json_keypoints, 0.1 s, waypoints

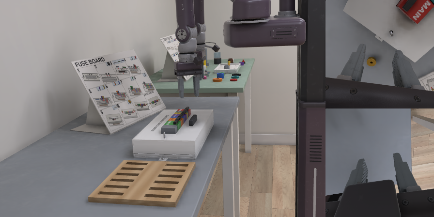R 324 -408 114, -1 -1 -100, -2 -100 1, 48. L 294 5 117, 0 1 -100, 90 44 0, 48. Base. Camera -21 1541 427, 26 -94 -22, -97 -25 -6
{"right": {"points": [325.0, -406.9, 234.2, 324.9, -374.3, 113.9, 323.6, -441.9, 114.6]}, "left": {"points": [293.9, 4.6, 236.8, 324.3, 20.5, 116.9, 263.6, -9.6, 116.6]}, "base": [0.0, 0.0, 0.000]}

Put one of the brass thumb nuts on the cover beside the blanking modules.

{"right": {"points": [342.3, -406.9, 232.2, 342.6, -372.9, 112.3, 341.8, -440.6, 112.2]}, "left": {"points": [297.3, -2.2, 237.1, 327.7, 14.0, 117.2, 268.1, -18.2, 116.9]}, "base": [0.2, -0.7, 0.000]}
